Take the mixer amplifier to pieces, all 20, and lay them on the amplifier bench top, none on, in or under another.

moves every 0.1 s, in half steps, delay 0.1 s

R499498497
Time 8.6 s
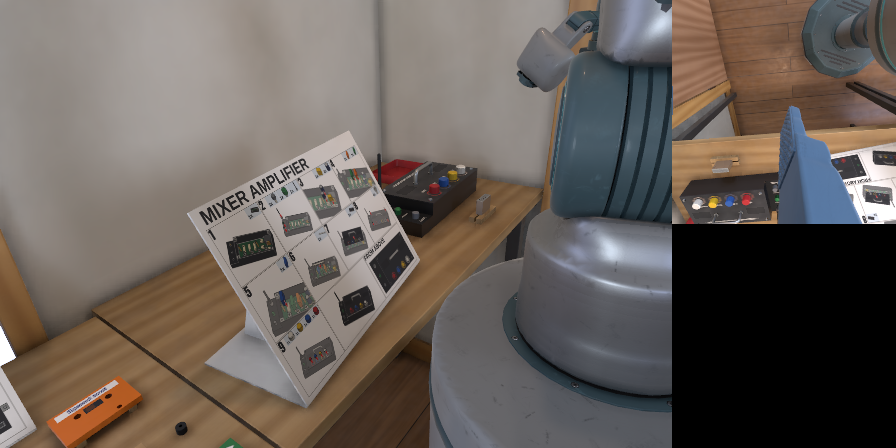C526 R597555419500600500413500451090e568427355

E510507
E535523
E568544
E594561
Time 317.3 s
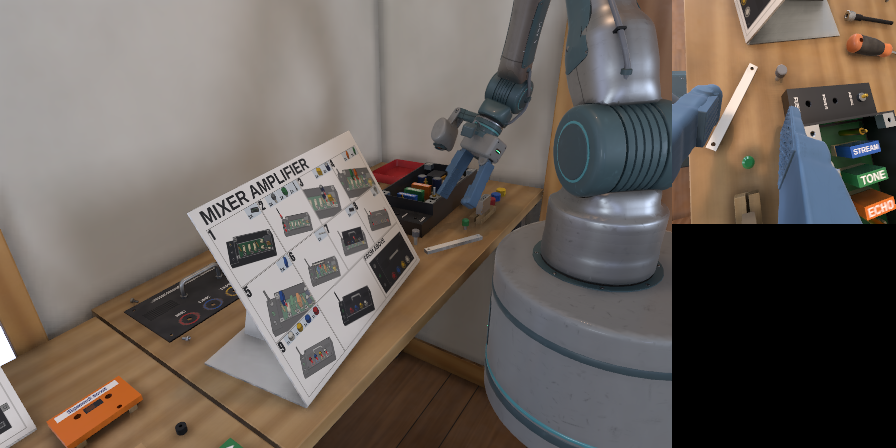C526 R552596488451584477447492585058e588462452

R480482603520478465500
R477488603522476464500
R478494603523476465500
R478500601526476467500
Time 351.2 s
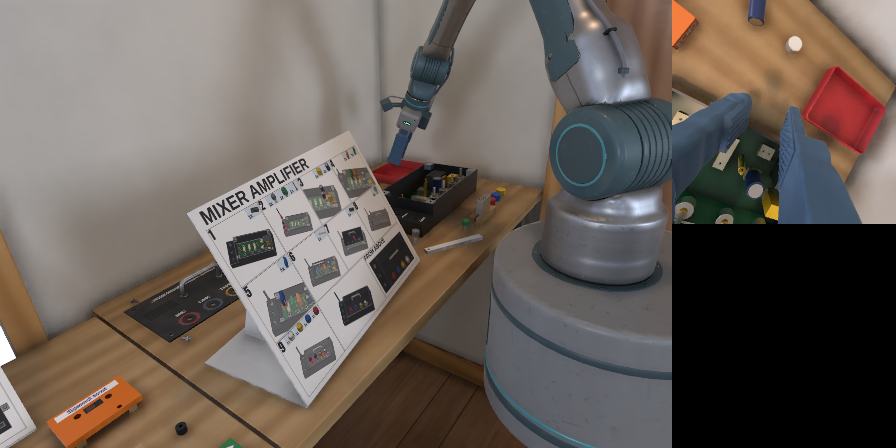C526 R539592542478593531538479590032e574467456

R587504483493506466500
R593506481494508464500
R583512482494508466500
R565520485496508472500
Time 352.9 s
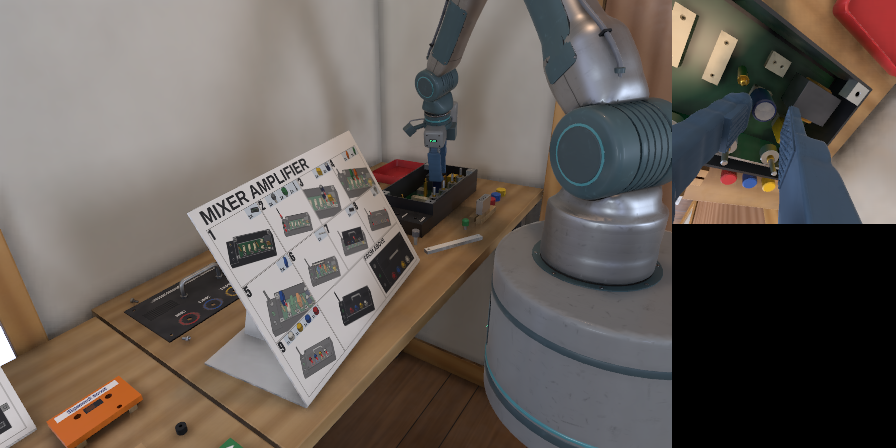C526 R563606539510596525536473589032e573472462

R501514497
R499508498
R498504496
hold
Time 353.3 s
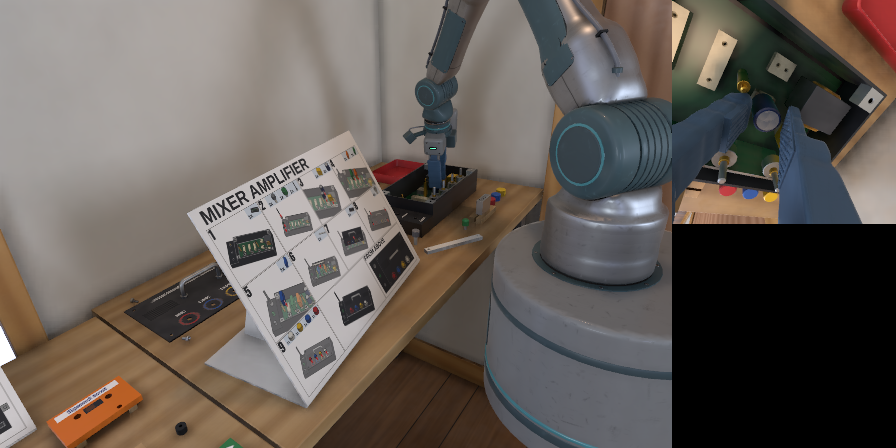C526 R563609539510596525536472589032e573473464

R500500496
hold
R501498497500498500468
hold
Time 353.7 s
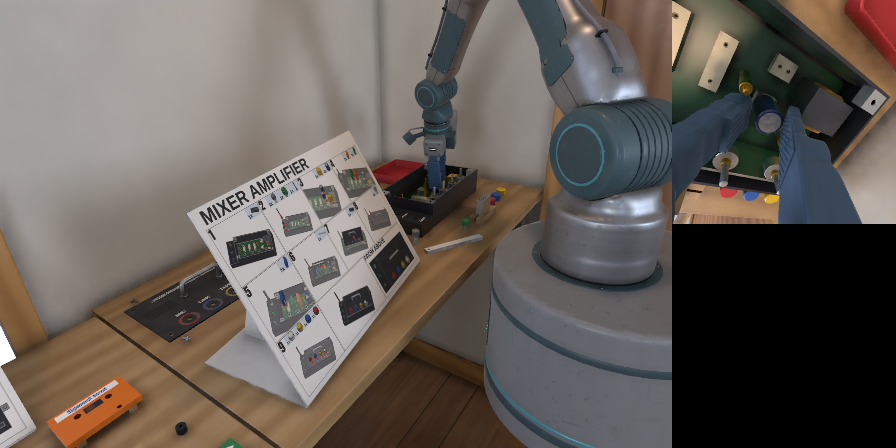C526 R563609538510596526536472589031e573473464

hold
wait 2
R499492498
R499488498
R499480498
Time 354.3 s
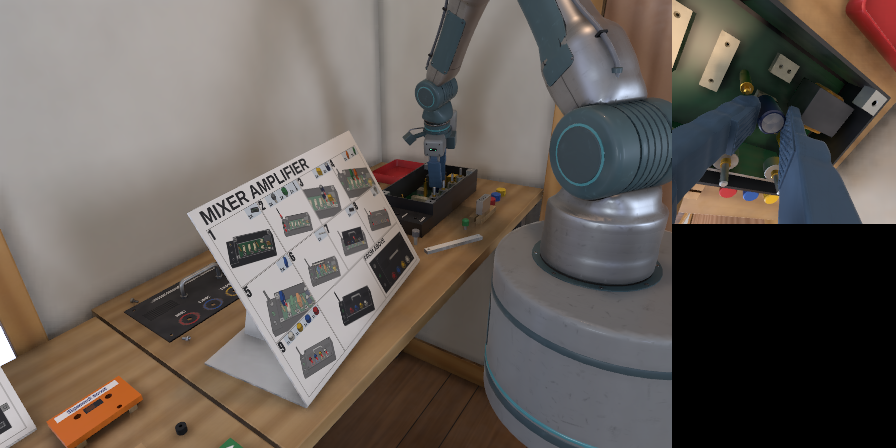C526 R563609538510596525535473589025e573473464

R502472499
R502466499
R502462499
R499460498
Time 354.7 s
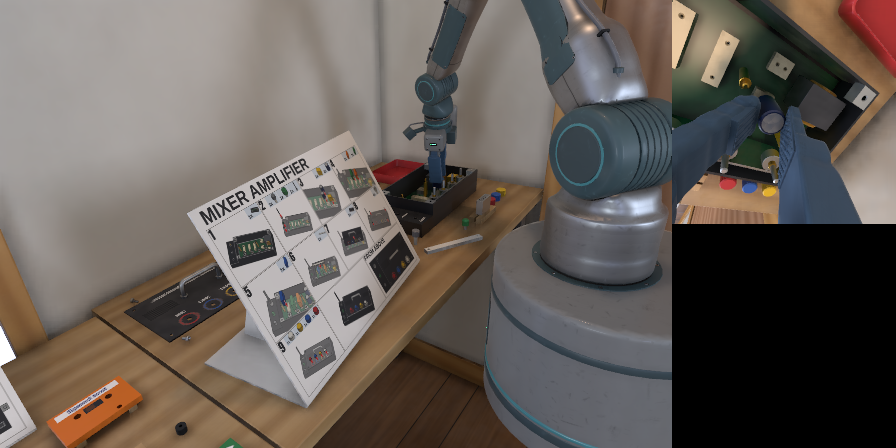C526 R563604538510596526535472589024e574470460

R499454498
R501450497
R501460497
R501478497
